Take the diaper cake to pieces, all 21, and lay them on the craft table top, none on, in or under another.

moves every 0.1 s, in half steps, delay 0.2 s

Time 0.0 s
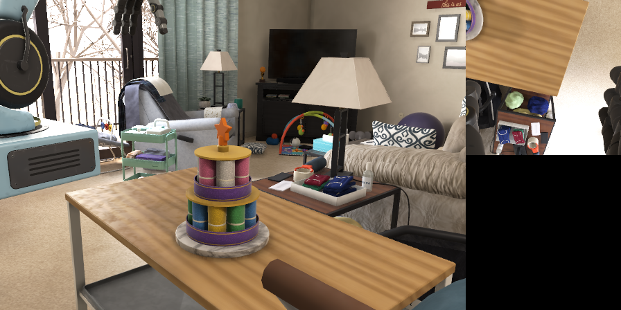C514 R433481594500600500423500563152t500408676i530590678m500590678r470590678e424392480

hold
R503502492
R510506483
R521510468
R530512455
R541516440
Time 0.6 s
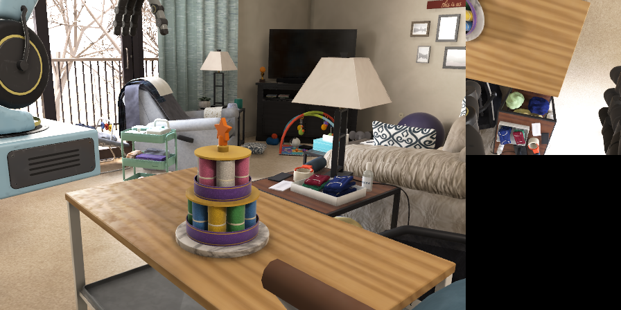C514 R434482592500600500423500563152t500408676i530590678m500590678r470590678e424392479

R548522426
R553526417
R553528413
R556528412
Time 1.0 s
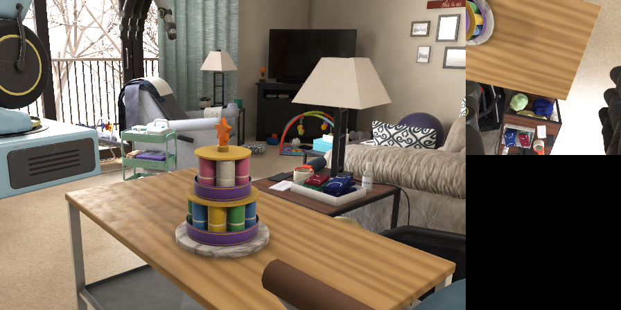C514 R442486579500600500423500563152t500408676i530590678m500590678r470590678e424388470

R559528412
R560526413
R558526413
R556526412
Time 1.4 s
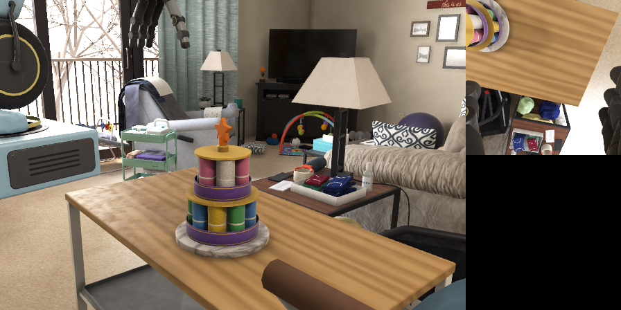C514 R452491564500600500422500563152t500408676i530590678m500590678r470590678e423384458

R554528411
R553530413
R555530414
R554528415
